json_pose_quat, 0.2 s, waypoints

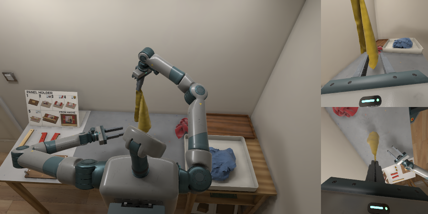R 656 89 506, 8 23 -97, -83 56 6, 2. L 542 207 214, 42 -90 -14, -90 -43 0, 44. Base. Camera -355 -85 1349, 71 2 -70, 5 -100 2
{"right": {"position": [0.656, 0.089, 0.506], "rotation": [0.092, -0.462, 0.878, 0.084], "gripper": 0.002}, "left": {"position": [0.542, 0.207, 0.214], "rotation": [0.350, 0.639, -0.405, 0.552], "gripper": 0.044}, "base": [0.000, 0.000, 0.000]}

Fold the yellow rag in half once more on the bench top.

{"right": {"gripper": 0.000}}
